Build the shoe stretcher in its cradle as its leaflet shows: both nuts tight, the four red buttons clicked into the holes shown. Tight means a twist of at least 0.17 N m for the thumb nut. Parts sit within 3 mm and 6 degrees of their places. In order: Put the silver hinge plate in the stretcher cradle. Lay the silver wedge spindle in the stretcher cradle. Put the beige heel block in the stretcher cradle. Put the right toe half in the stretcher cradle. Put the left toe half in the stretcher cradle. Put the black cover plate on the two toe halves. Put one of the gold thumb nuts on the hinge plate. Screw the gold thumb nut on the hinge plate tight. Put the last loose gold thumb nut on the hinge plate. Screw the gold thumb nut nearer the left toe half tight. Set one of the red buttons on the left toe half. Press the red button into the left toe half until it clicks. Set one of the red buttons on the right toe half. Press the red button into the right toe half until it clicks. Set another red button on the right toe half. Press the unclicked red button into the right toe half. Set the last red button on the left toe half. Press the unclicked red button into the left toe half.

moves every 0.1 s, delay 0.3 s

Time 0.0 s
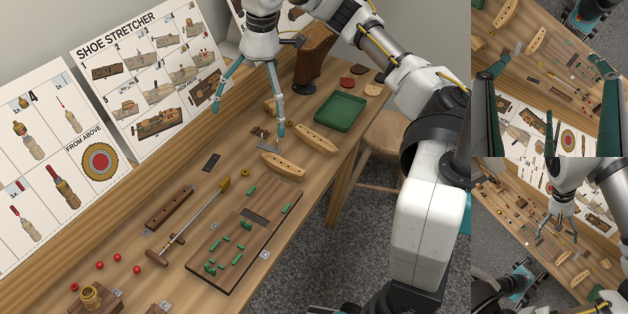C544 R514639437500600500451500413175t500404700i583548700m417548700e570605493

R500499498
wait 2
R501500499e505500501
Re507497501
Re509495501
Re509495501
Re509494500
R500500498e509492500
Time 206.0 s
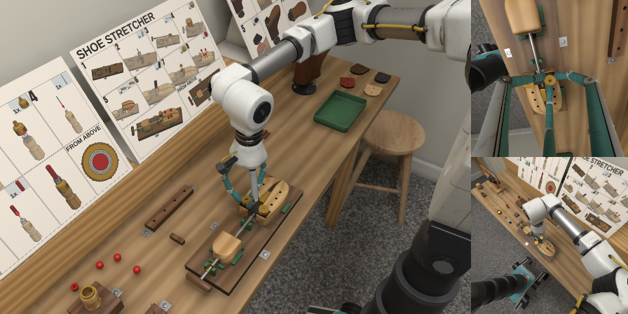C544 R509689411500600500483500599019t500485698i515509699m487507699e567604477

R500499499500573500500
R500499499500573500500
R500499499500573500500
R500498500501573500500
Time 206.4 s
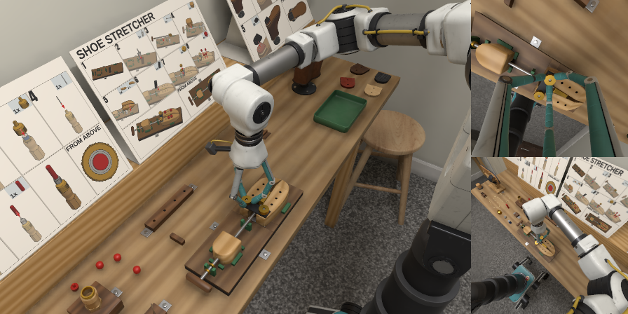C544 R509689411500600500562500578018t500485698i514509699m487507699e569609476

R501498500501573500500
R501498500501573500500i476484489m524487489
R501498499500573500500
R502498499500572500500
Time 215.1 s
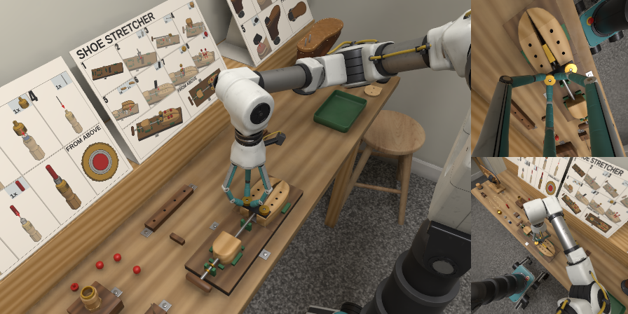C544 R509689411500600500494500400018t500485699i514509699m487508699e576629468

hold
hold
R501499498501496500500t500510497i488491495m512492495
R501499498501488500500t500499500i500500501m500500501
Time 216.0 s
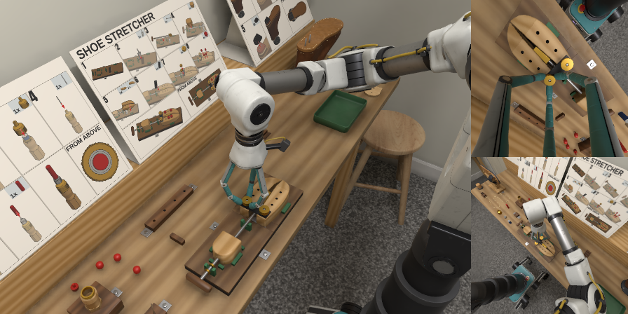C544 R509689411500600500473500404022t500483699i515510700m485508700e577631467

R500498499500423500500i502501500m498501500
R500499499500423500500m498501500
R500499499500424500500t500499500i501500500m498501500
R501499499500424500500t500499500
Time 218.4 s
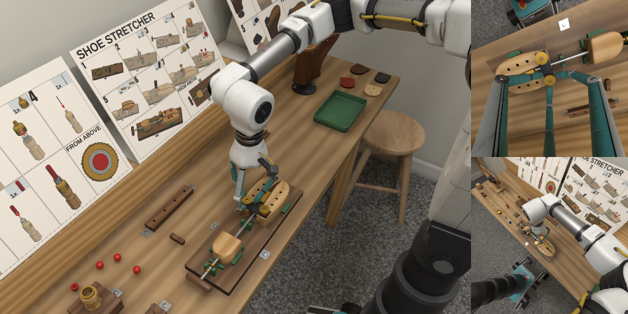C544 R509689411500600500402500481032t500478699i519511699m481511699e564595478

hold
Rt500504500i496498500m504498500
hold
Rt500504500m504498500
Rt500504500i496498500m504498500
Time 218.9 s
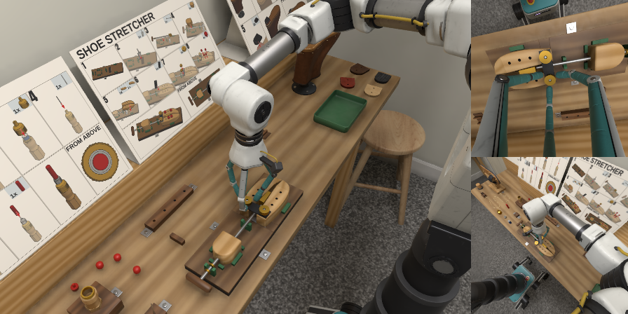C544 R509689411500600500404500473032t500478699i519511699m481511699e563595478

Rt500504500i496498500m504498500
Rt500500501i501500500m499500500
R500499498500512500500t500509497i488493495m512493495
R500499498500534500500t500519493i475486489m525486489
R500499498500555500500t500527488i466481483m534480483
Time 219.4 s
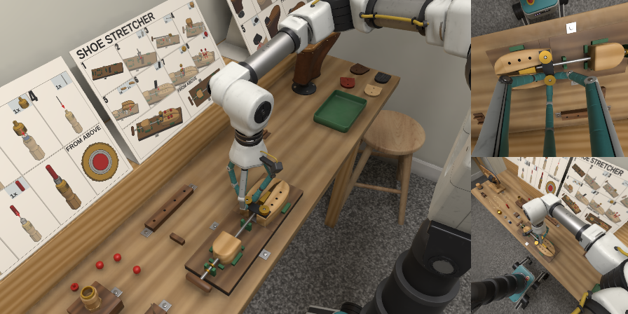C544 R509689411500600500404500473022t500483700i516509700m485509700e564595478

R501498499500567501500m533481484
R501498499500570500500t500517494i474489490m523486490
R500498499500571500500t500515495m521486491
R500498499500571500500t500516494i471489488m523484489
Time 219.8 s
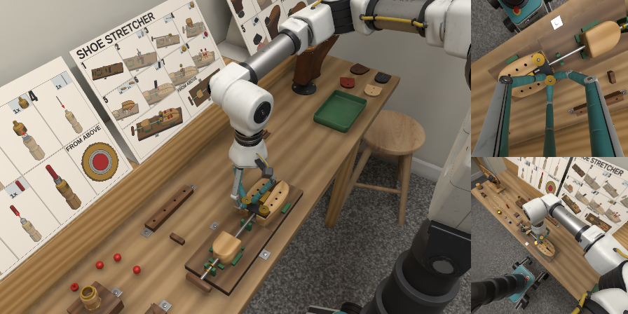C544 R509689411500600500401500512018t500486698i516507699m488508699e564597478

R500498499501572500500t500515494i473490489m521485490
R500498499501572500500i473491489
R501498499501572500500
R500498499500571500500
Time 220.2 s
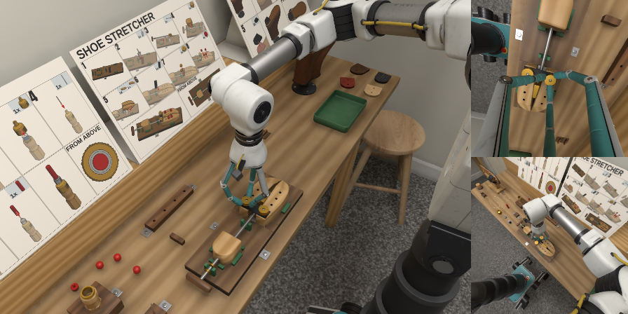C544 R509689411500600500441500581018t500486698i516507699m487508699e566601478

R501498499500571500500t500518494i473490489m524487489
R501499499500572501500t500516494i474490490m523488490
R501498499501572500500
R501498500501572500500t500519493i471489488m526486488
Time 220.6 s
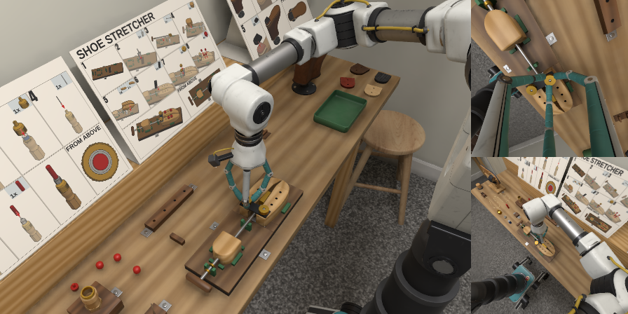C544 R509689411500600500509500600018t500485698i515508699m487507699e568606477

R501498500501571500500t500522492i468487486m529484486
R501499500500571500500t500524491i465485484m533483484
R501499499500571500500
R501499500500572500500
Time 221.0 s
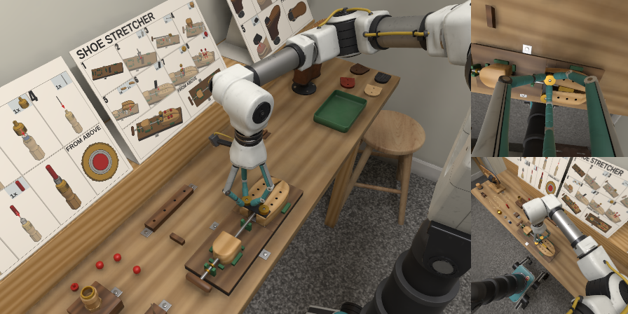C544 R509689411500600500585500552018t500485698i514507699m487507699e570611476

R501499500501572500500
R501499500501559500500
R502498499501537500500
hold
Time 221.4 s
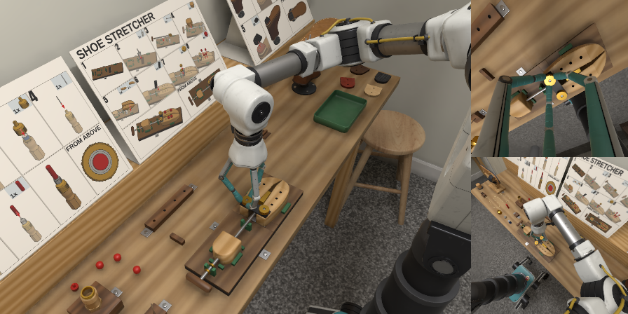C544 R509689412500600500596500473018t500486698i514508699m486507699e572617474

hold
R501499499500501500500m535484483
hold
R501499499500503500500
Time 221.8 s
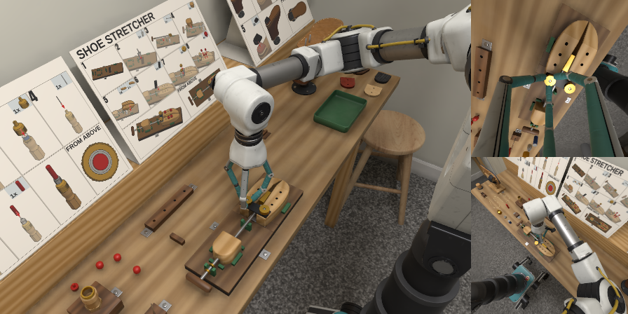C544 R509689412500600500576500435018t500486698i514508699m486507699e573621473

R501499499500517500500
R501499499500535500500
R502499499500548500500
R502499499501554500500
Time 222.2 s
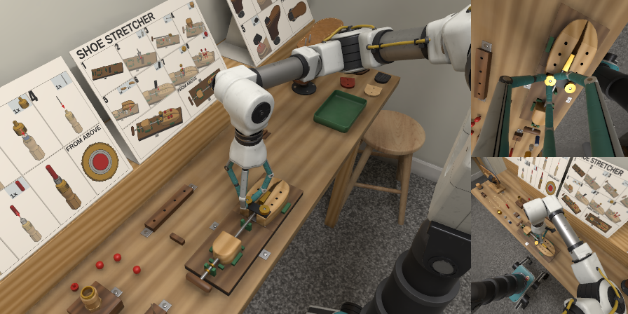C544 R509689412500600500575500433018t500487698i514508699m486507699e574621473

R501499498501556500500
R501498498501553500500
R501498498500538500500t500518493i469487486m531486485
R501498498500521500500t500515495i472491489m527488488
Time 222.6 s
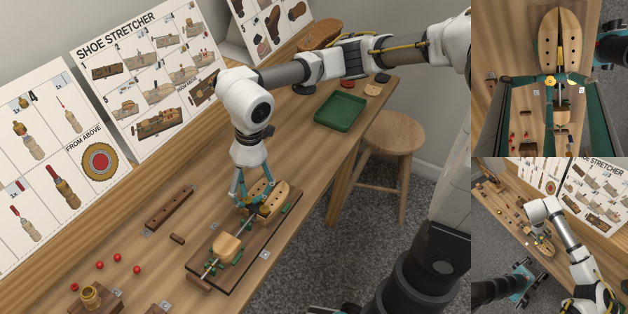C544 R509689412500600500531500405018t500487698i514508699m486508699e575625471

Rt500513495i472492489m525487489
Rt500516494i469490487m528484487
Rt500519493i465489485m531482485
Rt500522492i462487483m534481483
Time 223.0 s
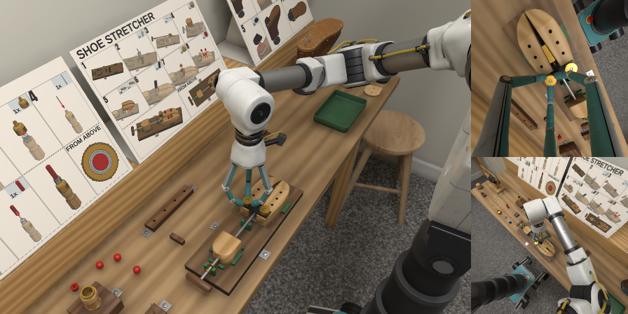C544 R509689412500600500490500401018t500487698i515508699m488510699e577629468

R500499498500508500500
R500498498500523500500t500521492i462488483
R500498498500529500500m534481482
R500498498500522500500
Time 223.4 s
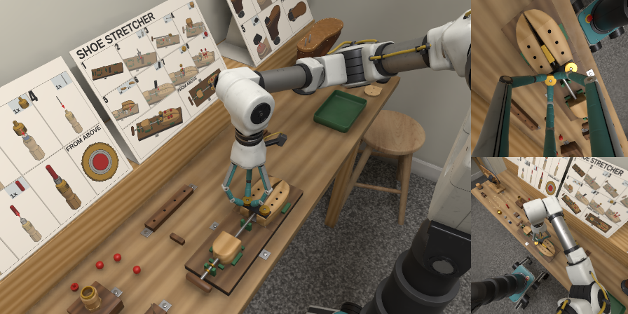C544 R509689412500600500489500401018t500487698i515508699m487509699e576629468

hold
Ri461490483m533480483
hold
hold
